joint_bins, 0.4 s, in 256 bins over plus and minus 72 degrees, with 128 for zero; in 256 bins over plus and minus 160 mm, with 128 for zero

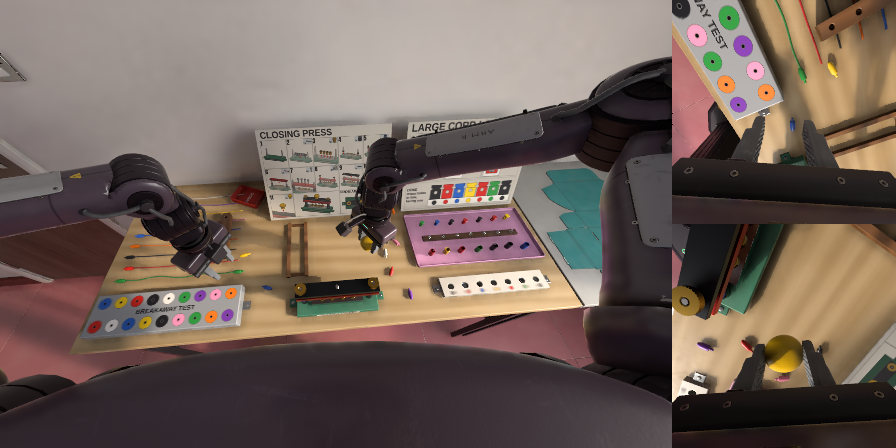R joints 103 25 -122 106 -62 4 -138, 436 -99 129, 0 0 -100, 81 59 0, 40. L joints 113 66 -128 126 -71 -2 -149, 366 274 157, 0 0 -100, 90 -43 0, 42. Torso joints 794. Base. Head -2 56. Camera 126 -1 692, 55 -2 -83, -3 -100 0

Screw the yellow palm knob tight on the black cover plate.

134 113 133 147 128 127 112 3 128 128 128 128 128 128 128 98 127 128 128 128 128 128
